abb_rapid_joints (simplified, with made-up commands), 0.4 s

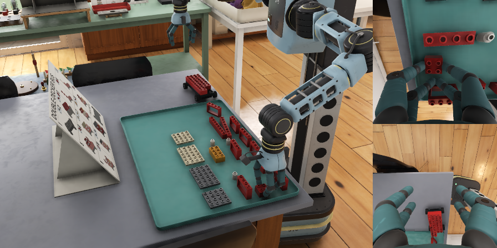R joints 66 61 -60 107 -99 101 30, 459 -281 921, 0 0 -100, -98 -21 0, 80, tips 19 -48 131, 19 48 131, -19 48 131, -19 -48 131. L joints 82 104 -108 89 -87 64 -95, 288 608 786, 0 -1 -100, 19 -98 1, 24, tips 19 18 131, 19 -23 131, -19 -5 131, -19 8 131. Torso joints 652. Base. Camera 574 1417 1510, -6 -85 -52, -100 9 -3
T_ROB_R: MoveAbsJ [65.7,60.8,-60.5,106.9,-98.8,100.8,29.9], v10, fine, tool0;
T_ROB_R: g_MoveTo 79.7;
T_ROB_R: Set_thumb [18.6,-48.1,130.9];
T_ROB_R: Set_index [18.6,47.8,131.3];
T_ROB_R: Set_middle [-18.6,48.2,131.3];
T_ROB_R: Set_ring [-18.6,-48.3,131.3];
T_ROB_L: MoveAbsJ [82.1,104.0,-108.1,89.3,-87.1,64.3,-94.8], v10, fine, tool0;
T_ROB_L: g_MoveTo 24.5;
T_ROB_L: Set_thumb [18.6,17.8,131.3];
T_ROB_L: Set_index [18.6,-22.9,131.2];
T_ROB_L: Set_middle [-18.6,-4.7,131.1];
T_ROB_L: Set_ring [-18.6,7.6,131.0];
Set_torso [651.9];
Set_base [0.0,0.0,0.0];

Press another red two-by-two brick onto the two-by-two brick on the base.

T_ROB_R: g_MoveTo 80.1;
T_ROB_R: Set_index [18.6,48.6,131.2];
T_ROB_R: Set_middle [-18.6,48.7,131.2];
T_ROB_R: Set_ring [-18.6,-49.2,131.2];
T_ROB_L: MoveAbsJ [82.1,103.8,-108.2,89.1,-87.1,64.3,-94.8], v10, fine, tool0;
T_ROB_L: g_MoveTo 4.8;
T_ROB_L: Set_thumb [18.6,-1.2,124.0];
T_ROB_L: Set_index [18.6,3.5,120.7];
T_ROB_L: Set_middle [-18.6,19.7,116.8];
T_ROB_L: Set_ring [-18.6,-16.8,117.8];
Set_base [-0.1,0.1,0.0];
